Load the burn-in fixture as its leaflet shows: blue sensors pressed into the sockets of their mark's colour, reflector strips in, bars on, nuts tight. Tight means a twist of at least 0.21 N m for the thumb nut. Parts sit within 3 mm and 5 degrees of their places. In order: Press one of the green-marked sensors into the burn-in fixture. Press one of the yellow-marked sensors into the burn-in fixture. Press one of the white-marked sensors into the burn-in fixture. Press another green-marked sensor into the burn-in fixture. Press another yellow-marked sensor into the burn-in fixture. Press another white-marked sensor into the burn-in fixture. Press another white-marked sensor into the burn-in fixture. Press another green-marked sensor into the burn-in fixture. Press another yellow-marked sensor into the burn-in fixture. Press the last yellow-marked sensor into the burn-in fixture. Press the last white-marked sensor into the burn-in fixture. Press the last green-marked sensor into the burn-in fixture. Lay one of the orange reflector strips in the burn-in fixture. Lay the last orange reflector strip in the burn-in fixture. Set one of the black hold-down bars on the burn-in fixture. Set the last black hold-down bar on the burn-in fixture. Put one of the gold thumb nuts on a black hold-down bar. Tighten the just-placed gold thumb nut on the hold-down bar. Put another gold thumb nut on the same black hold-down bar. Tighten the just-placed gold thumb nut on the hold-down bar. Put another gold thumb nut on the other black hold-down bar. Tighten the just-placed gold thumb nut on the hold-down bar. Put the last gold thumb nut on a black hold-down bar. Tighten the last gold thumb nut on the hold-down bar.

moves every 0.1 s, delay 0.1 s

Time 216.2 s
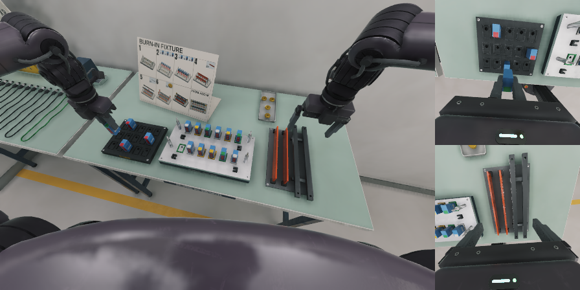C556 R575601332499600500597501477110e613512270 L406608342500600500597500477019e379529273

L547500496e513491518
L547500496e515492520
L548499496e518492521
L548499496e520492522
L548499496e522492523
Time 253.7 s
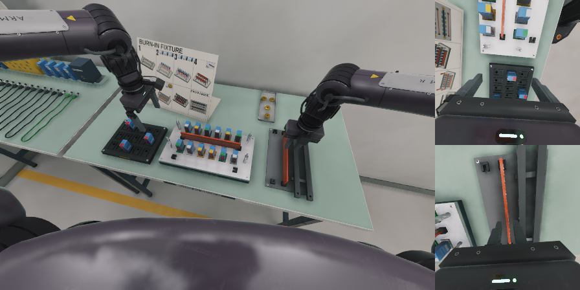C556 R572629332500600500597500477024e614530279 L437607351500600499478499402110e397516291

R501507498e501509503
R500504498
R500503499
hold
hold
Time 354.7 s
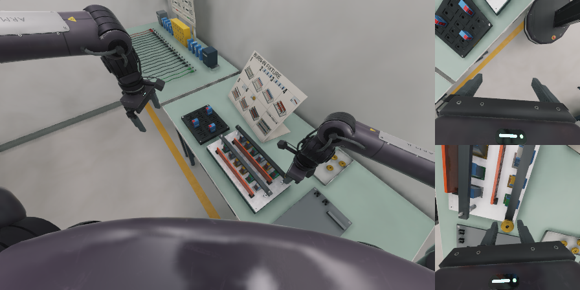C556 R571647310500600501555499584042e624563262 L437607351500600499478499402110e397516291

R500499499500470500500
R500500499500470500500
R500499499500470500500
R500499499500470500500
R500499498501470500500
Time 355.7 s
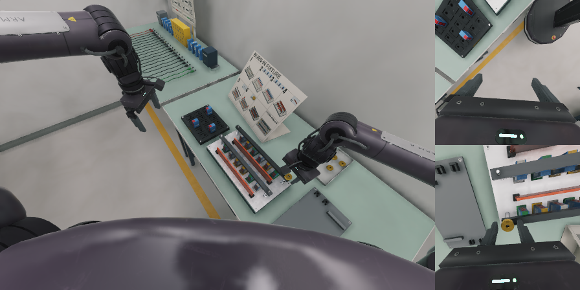C556 R571647310499600500445499584042e625562261 L437607351500600499478499402110e397516291

R500500499501470500500
R500499499501470500500
R500499498500470500500
R499499499500470500500
R499499499500470500500
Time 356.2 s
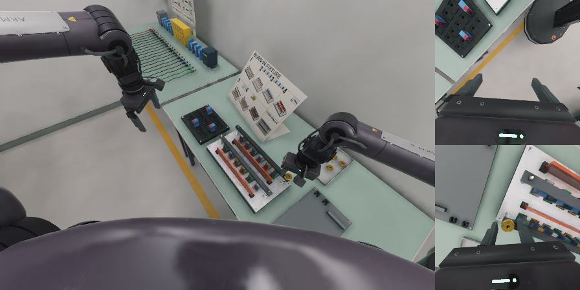C556 R571647309499600500408499539042e625562261 L437607351500600499478499402110e397516291

R500500499501474500500
R500500499501486500500
R500499499500496500500
hold
hold
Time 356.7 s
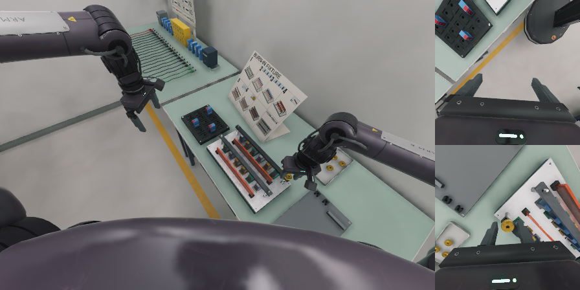C556 R571647309499600500401499510042e625562262 L437607351500600499478499402110e397516291

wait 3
R499499499500500500496
hold
hold
R500500499
hold
R500500498500500500496
hold
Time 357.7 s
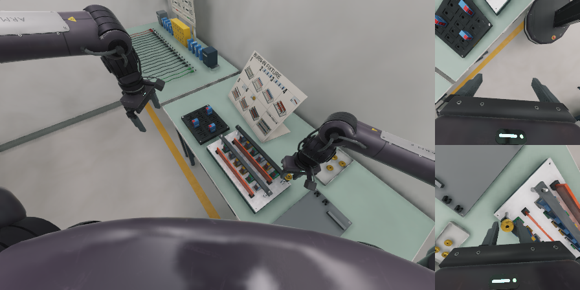C556 R570647310499600500401499510038e625562262 L437607351500600499478499402110e397516291

R500499499500500500496
hold
R500499499501500500496
hold
R500499499500500500496
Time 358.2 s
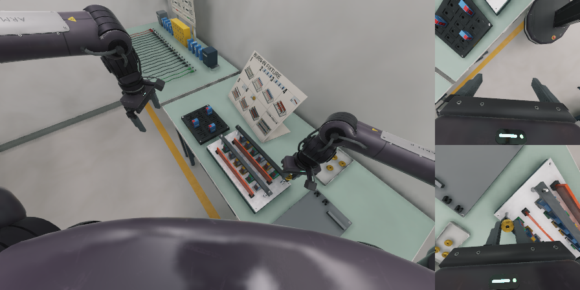C556 R570647309499600501401499510028e625562261 L437607351500600499478499402110e397516291

hold
hold
hold
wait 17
R499499499500505500500
R499499499500520500500
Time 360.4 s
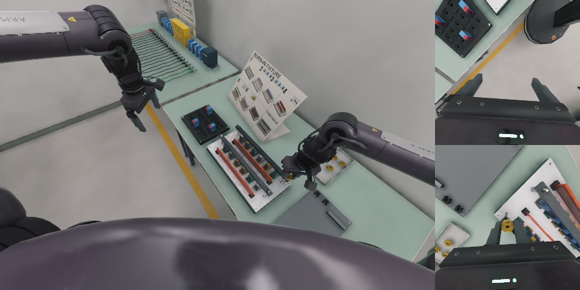C556 R570647309499600500401499511027e625562261 L437607351500600499478499402110e397516291

R499499499500533500500
R499499499500538500500
R500499499500539500500
R500499499500539500500
R500499499500539500500
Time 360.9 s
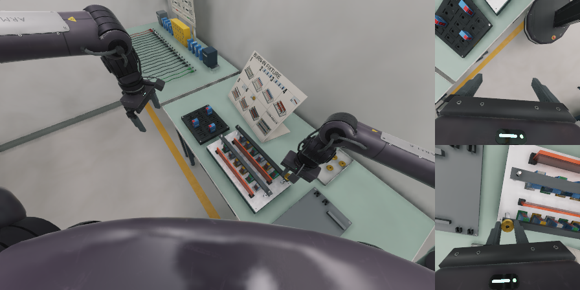C556 R570647310499600501427499569027e625563261 L437607351500600499478499402110e397516291

R499499499500539500500
R499499499499538500500
R499499499499538501500
R500499499500539500500
R500499499500539500500
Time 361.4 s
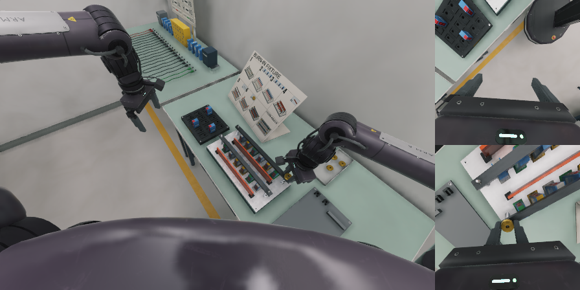C556 R571647309500600501501499600027e624565261 L437607351500600499478499402110e397516291

R500499499500539500500
R500499499500539500500
R500499499500539500500
R499499499500539500500
R499499499500538500500
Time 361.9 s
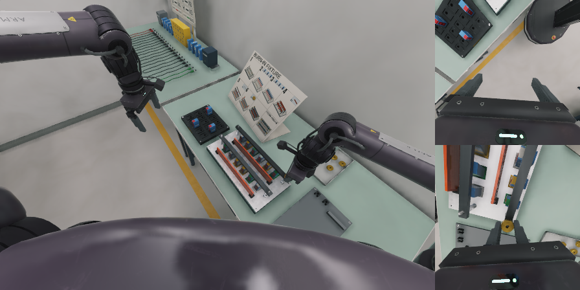C556 R571647309500600501563500577027e624566261 L437607351500600499478499402110e397516291

R499499499500538501500
R500499499500539501500
R500499499500539500500
R500499499499539500500
R500499499500534500500
